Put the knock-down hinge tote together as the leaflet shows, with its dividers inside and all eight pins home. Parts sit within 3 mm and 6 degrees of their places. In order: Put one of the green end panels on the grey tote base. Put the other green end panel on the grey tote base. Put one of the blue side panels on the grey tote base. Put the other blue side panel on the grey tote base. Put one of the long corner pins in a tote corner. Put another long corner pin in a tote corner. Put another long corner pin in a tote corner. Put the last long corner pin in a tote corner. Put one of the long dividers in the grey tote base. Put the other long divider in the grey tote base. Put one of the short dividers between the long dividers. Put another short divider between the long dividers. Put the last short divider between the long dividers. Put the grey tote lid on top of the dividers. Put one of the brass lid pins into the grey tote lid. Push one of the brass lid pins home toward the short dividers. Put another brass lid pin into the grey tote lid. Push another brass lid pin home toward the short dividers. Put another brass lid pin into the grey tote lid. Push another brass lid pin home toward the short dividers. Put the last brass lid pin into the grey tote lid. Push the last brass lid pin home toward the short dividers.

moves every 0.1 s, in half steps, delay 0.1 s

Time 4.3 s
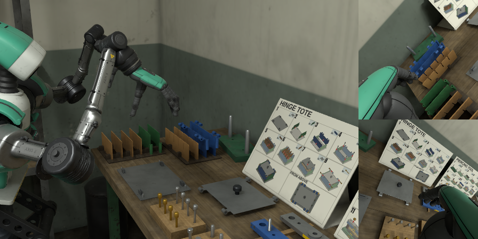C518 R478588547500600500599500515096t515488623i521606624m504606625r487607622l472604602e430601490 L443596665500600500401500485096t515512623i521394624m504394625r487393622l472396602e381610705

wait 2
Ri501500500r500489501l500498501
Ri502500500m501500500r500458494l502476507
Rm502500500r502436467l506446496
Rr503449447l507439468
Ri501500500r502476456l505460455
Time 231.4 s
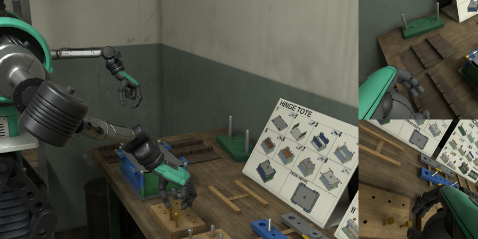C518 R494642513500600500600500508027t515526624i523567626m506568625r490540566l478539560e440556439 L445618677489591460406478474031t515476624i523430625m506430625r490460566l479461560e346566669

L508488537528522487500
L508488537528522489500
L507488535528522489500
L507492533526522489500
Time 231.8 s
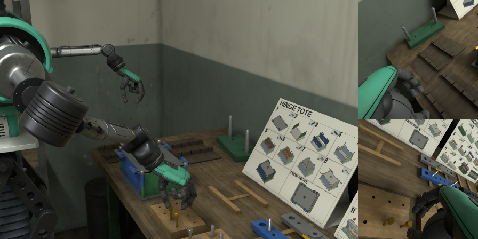C518 R494642513500600500600500508027t515526624i523567626m506568625r490540566l478539560e440556439 L447616686493598482401490487031t515476624i523430625m506430625r490460566l479461560e346565669

L506494530522518490500
L504494522516512492500
L502496514509508496500
hold
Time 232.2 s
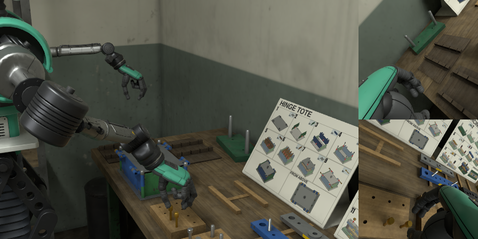C518 R494642513500600500600500508027t515526624i523567626m506568625r490540566l478539560e440556439 L448615693499600499400499500031t515476624i523430625m506430625r490460566l479461560e345564669

L501498502502500499500
hold
hold
R502514499
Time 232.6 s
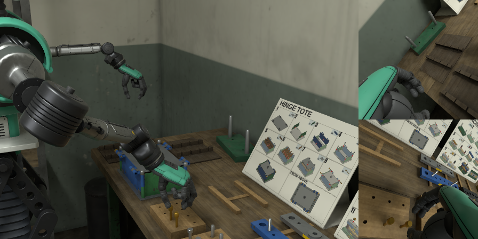C518 R494642513500600500600500508027t515526624i523567626m506568625r490540566l478539560e440556439 L448615694499600501400499501031t515476624i523430625m506430625r490460566l479461560e345564669

R502528499
R500530500
R499524498t500503500i500496500m500497500
R500516500t500505500i500493500m500495500
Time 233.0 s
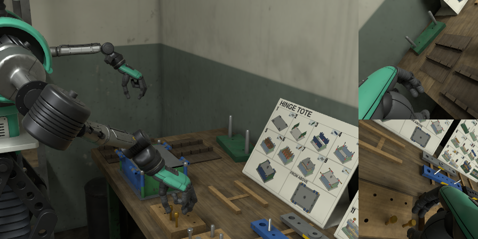C518 R494646513500600500600500508027t515526624i523567626m506568625r490540566l478539560e441558440 L448615694499600501400499501031t515476624i523430625m506430625r490460566l479461560e345564669

R500508500t500505500m500495500
Rt500502500i500498499m500498500
Rt500505499i500497499m500497499r500500499l501500499
Rt500502500i500496500m500498500r500499500l501500500
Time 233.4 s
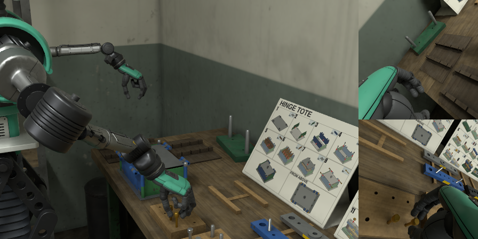C518 R494649513500600500600500508016t515531624i523561625m506563625r490540566l478539560e441559441 L448615694499600501400499501031t515476624i523430625m506430625r490460566l479461560e345564669

Rt500504500m500495500
Rt500503500i500495500
Rt500504500i500494500m500495500
Rt500504500i500494500m500495500r500501500
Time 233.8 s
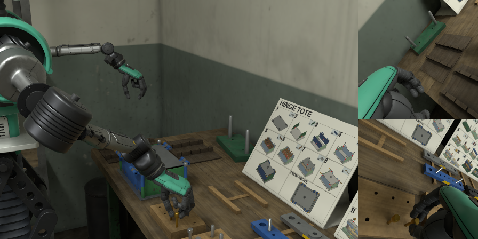C518 R494649513500600500600500508008t515534624i524556626m506558625r490540566l479539560e441559441 L448615694499600501400499501031t515476624i523430625m506430625r490460566l479461560e345564669

Rt500502499i500499499m500499499
Rt500508497i499498498m500497498r500501498l500500499
Rt501514495i499496497m499495497r500500497l500500497
R500498500t501514495i498494498m499494497
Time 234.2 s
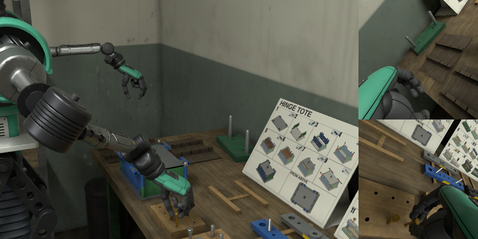C518 R494648513500600500600500508005t515536624i524554625m507557625r490541565l479539559e441559441 L448615694499600501400499501031t515476624i523430625m506430625r490460566l479461560e345564669

R498490501m499493497r500500497l501500497
R498476501t501512496r500500497l501500498
R500458500l501500498
R500444500r500500497l500500498
